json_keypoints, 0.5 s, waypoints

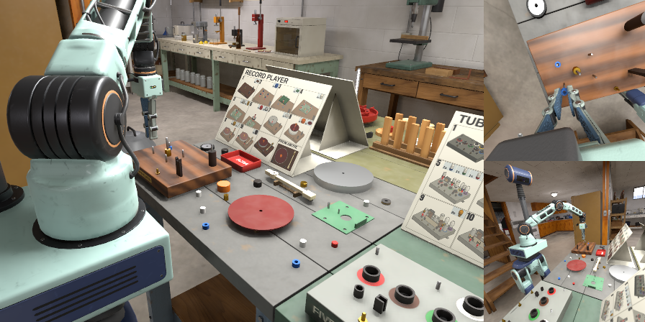R 362 556 115, 0 0 -100, 0 -100 0, 15. Base. Camera -65 -474 487, 56 73 -40, 79 -61 0
{"arm": {"points": [362.7, 555.7, 235.0, 362.2, 573.2, 115.0, 362.3, 538.4, 115.0]}, "base": [0.0, 0.0, 0.000]}

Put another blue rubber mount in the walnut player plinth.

{"arm": {"points": [363.8, 555.7, 203.5, 363.3, 565.9, 83.5, 363.4, 545.6, 83.5]}, "base": [0.0, 0.2, 0.000]}
